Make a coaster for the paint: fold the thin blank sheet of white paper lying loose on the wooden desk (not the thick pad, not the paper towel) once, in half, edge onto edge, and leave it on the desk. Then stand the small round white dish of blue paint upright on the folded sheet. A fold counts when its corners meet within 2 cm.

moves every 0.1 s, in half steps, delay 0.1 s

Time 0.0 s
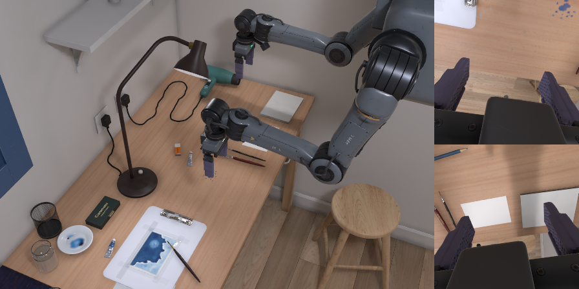C543 R523791664500600500540500592094e603739621 L497796539500600500540500592094e576751497

hold
B496497500
B486489500
B475478500
B466471501
B463469501
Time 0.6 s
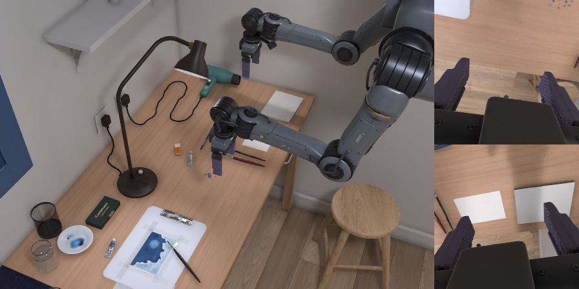C543 R530791666500600500540500592094e610739624 L503796541500600500540500592094e583751499

B466472501
B475479500
B488490500
hold
hold
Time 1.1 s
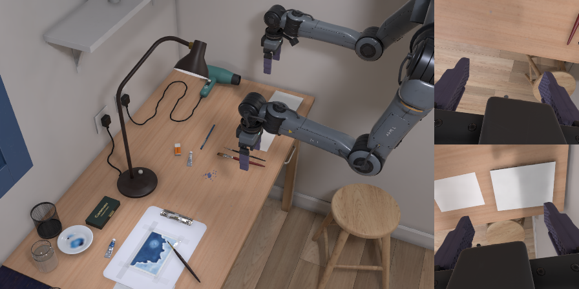C543 R550791672500600500540500592094e630739629 L524796547500600500540500592094e603751504

hold
hold
hold
hold
hold
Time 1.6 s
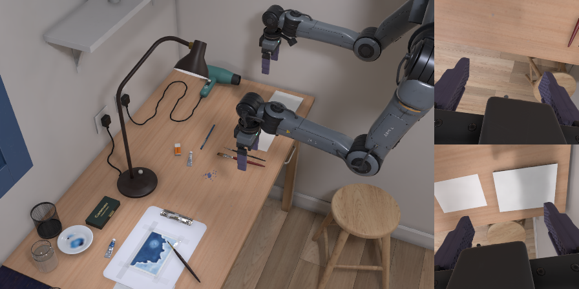C543 R549791671500600500540500592094e629739629 L523796546500600500540500592094e602751504

hold
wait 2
Le505500512
hold
Le503498515
hold
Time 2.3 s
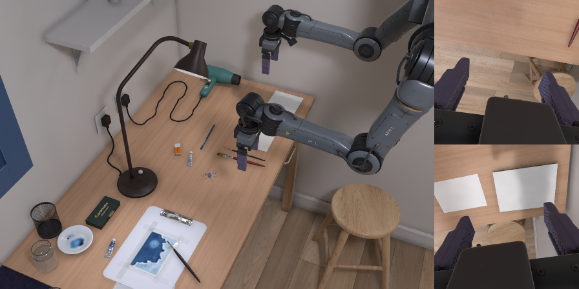C543 R549791671500600500540500592094e629739629 L523796546500600500540500592094e603751505

Le499496518
R501508498501500503460 L502500505502502501460
R500538496508500514460 L504498530505506503460
R501566489514500524460 L511496551507512504460
R503574486518500530500 L514494567511516506500
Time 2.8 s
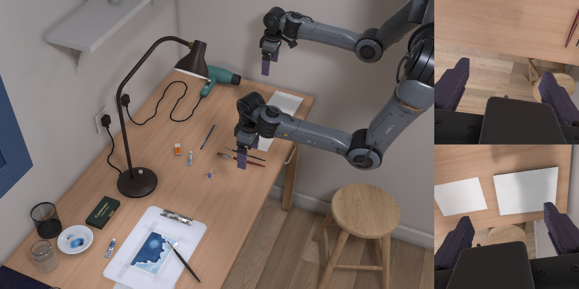C543 R549794671495600503540499592094e632741628 L523796549499600502542499591094e603750509

R500568487520500534500 L513492577512516507460
R504560484518498535460 L512492579514516508473
R508550481518498535463 L513492577514518508500
R512542477518498535500 L514492578513518509500
R517534477517498536500 L513490577513516509500
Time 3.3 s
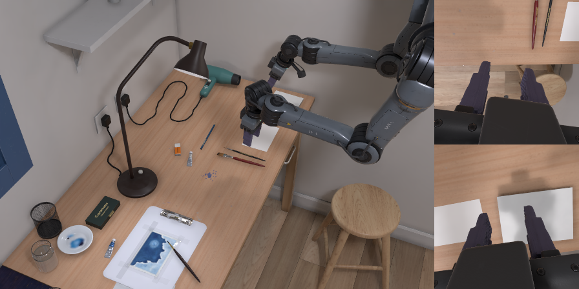C543 R550812667466592519540496591038e650750618 L526794570494599514556492582040e604749515

R522524476517498536500 L513490577511516508500
R526516473517498536500 L513492577510516510500e483494511
R531506472515498535500 L513492577512516511500e478492506
R537498470515498535500 L511490576512516511500
R541490470515498535500 L513492577512516511500
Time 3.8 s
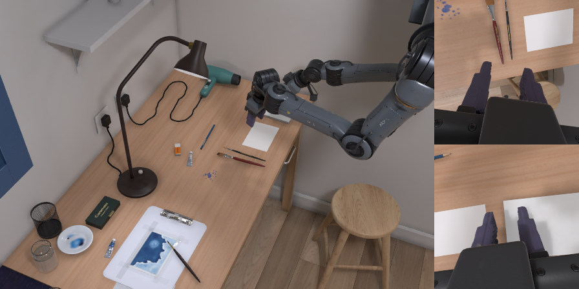C543 R556818661440575530540495591030e671754608 L530792589488596524568490573040e601747518

R547484468515498535500 L513492577512516511500
R549476468515498535500 L513490577512516511500
R555468466512498536500 L513490577511516513500
R561460467512498536500 L513490577511516513500
R566454466513500534500 L513490577511516513500
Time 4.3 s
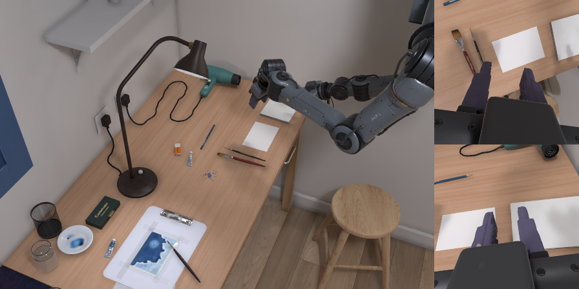C543 R570812651418543538540497592030e691751599 L534789614482591538581491559040e595744520

R570448463512500536500 L514488578510516515500
R574442465512498536500 L513490577510514515500
R578438465512498536500 L513490577510514515500
R569442469511500531500 L512490570508514514500
R540466481507500517500 L506494540507508508500
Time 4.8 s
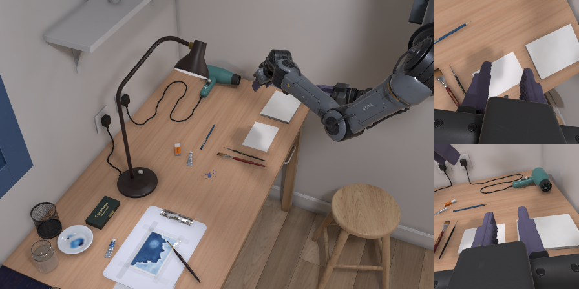C543 R588799642409512540540499592030e711742591 L537787633477584548588497547040e589739527

L501498510
R497500501501500503500
hold
hold
hold
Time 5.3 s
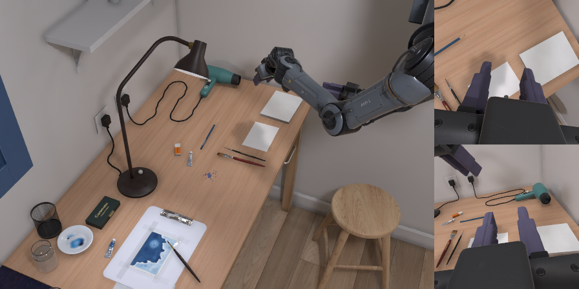C543 R596793639409500540540500591030e714740589 L538786640475581553591500542040e588738529

R498506499e501508498 L500506500e496504500
R500516500e501518498 L500516500e496516500
R500528500e501528498 L500526500e499528502
R500536500e500536500 L500536500e501536503
R500544500e497542501 L500546500e499538502
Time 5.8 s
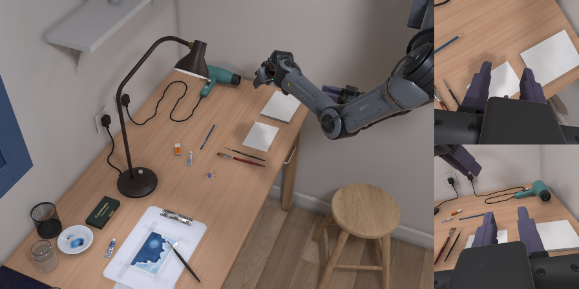C543 R596796638409500540540500591030e714744589 L538789640475581553591500542040e587741529

R500550500e496542503 L500550500e499538502
R500546500e497540501 L500544500e499538502
R500540500e500540500 L500538500e499538502
R500538500e500538500 L500538500e500538500
R500538500e502538501 L500536500e500538500
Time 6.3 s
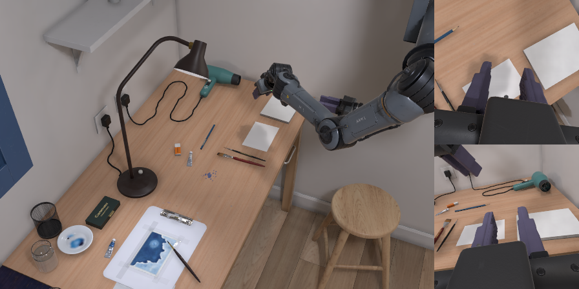C543 R596810639409500540540500591030e713755589 L538803640475581553591500542040e587752529

R500538500e500538500 L500538500e499538502
R500536500e501538498 L500538500e499538502
R500538500e501538498 L500538500e501538503
R501538498e502538501 L500536500e502538501
R500536500e503538499 L500536500e500538500
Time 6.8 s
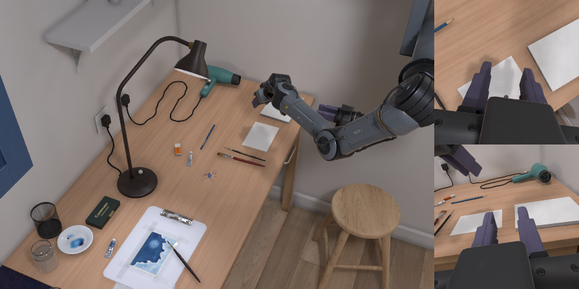C543 R596821638409500540540500591030e713766589 L538814640475581553591500542040e587763529

R500540500e500540500 L500540500e499538502
R500538500e500538500 L500538500e499538502
R500536500e503538499 L500536500e500538500
R500538500e501538498 L500536500e500540500
R500540500e500540500 L500540500e500540500
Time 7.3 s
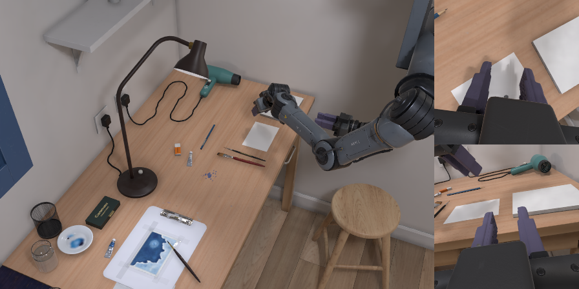C543 R596831638409500540540500591030e714777589 L538824641475581553591500542040e587773529

R500540500e500540500 L500542500e499540502
R500540500e502540501 L500540500e499540502
R500532500e503538499 L500532500e500540500
R500522500e506530497 L500522500e500534500
R500512500e504516497 Le500518500
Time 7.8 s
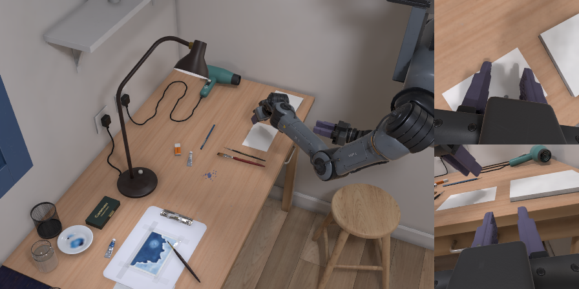C543 R596841638409500540540500591030e714788589 L538834641475581553591500542040e587785529

L500502500
hold
hold
hold
hold
Le489496499
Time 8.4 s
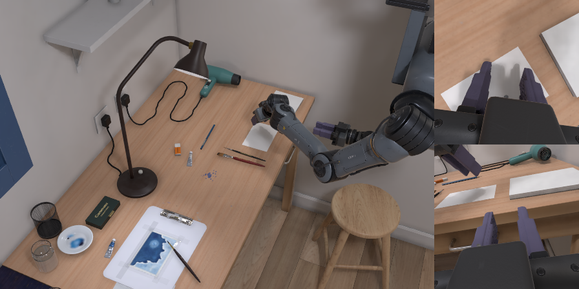C543 R596842638409500540540500591030e714790589 L538835640475581553591500542040e587787529

Le480492496
R499500497503500499500 L498504499e478490495
R492502485513500493500 L500528500e486492501
R488504471525500488500 L500546504498500499500e495494509
R486506467530500487500 L501546503
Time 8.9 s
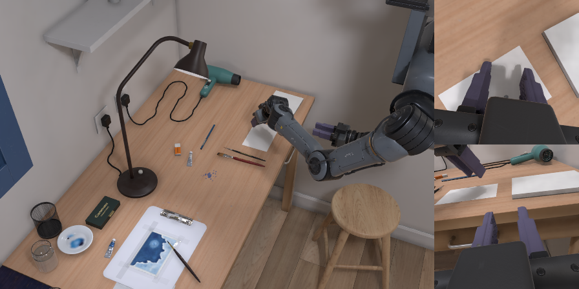C543 R594842636408500540540492591030e714790589 L538839641475581552591500543040e583785528

R484506466532500488500 L501536503
R482504465532500488500 L500526500
R484506466530500487500 L501518498
R484506466530500487500 L507510495498500499500
R484504466530500487500 L515506490495500497500
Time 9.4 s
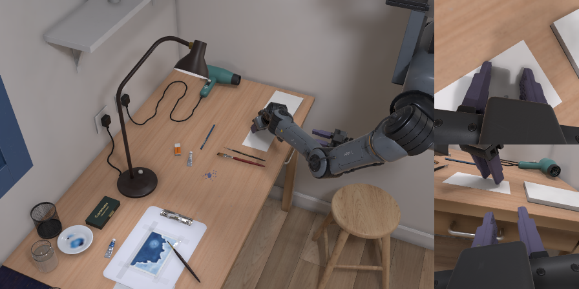C543 R590844627408500540537460584030e712791588 L538846641475582552591500542040e583785530

R485504465530500487500 L519508485491500495500
R486506463530500487500 L524508481490500497500
R485506465530500487500 L528508479488500496500
R485506465530500487500 L529508477488500493500
R485504465531500485500 L529508477488500493500
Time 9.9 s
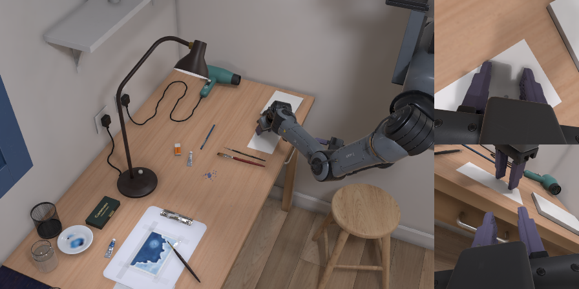C543 R586845618408500540531436570030e709792587 L543847638478585547591500543040e585786529

R485504465531500485500 L531508476487500495500
R487506466530500487500 L532508474485500494500
R486506467530500487500 L532508474486500492500
R484506466530500487500 L531508476488502493500
R485504465530500487500 L531508476487502495500
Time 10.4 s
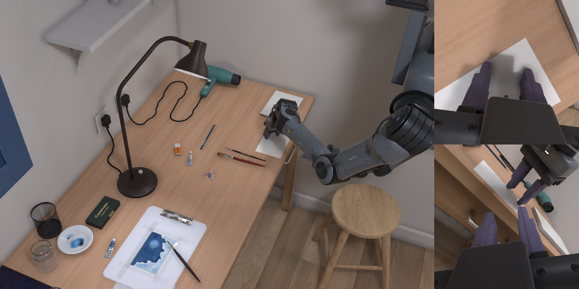C543 R581847608408500540519412544030e704794586 L551847632483592536591500542040e589789528

R485504465530500487500 L531508476487500495500
R485504465530500487500 L530508478488500493500
R485506465530500487500 L528508479488500493500
R485504465530500487500 L525506479488500496500
R485504465530498487500 L521506482490500497500
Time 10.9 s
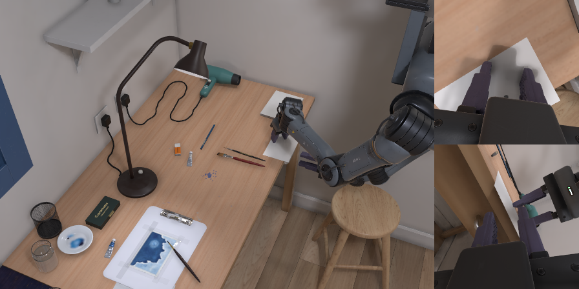C543 R577848599408500540509402519030e699796584 L558847627487595527591500542040e594791528

R482506470527498487500 L519506485493500496500e504500502
R470504493517500493500 L512506491495500497500
R455500512
R453500520
R459500517
